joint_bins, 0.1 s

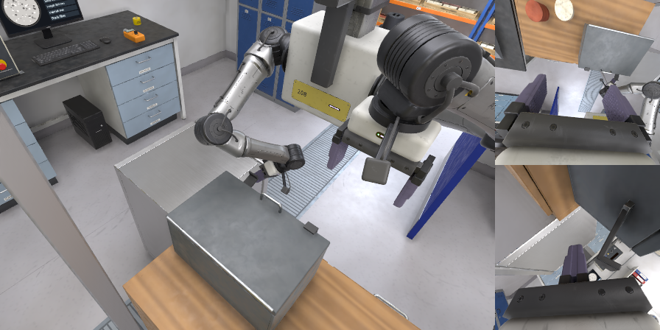R joints 69 -3 -139 122 -126 111 65, 232 -110 158, 45 -56 -70, 84 0 55, 0. L joints 121 42 -90 76 109 -115 39, 542 304 716, 0 0 -100, 0 -100 0, 94. Torso joints 629. Base. Camera 893 355 1024, -56 -44 -70, -65 75 5

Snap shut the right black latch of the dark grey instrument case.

137 127 129 133 134 125 129 0 128 128 128 128 128 128 128 255 128 128 128 128
